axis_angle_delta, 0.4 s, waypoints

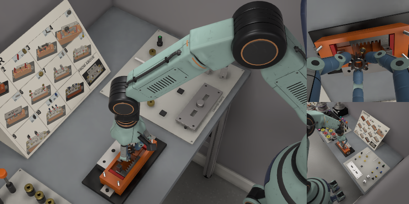R 434 243 92, -1 -1 -100, 65 76 -1, 28, tips 0 -21 146, 19 12 146, -19 12 146. Base. Camera 47 704 1153, 32 -49 -81, -83 -56 0

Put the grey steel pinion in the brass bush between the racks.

position: -0.2 1.1 -2.3; rotation: 0.87 -0.31 -0.37 0.8; gripper: 1.4; thumb: 0.0 0.6 -0.2; index: -0.7 -0.5 -0.3; middle: 0.7 -0.5 -0.3
base: 0.0 0.0 0.0
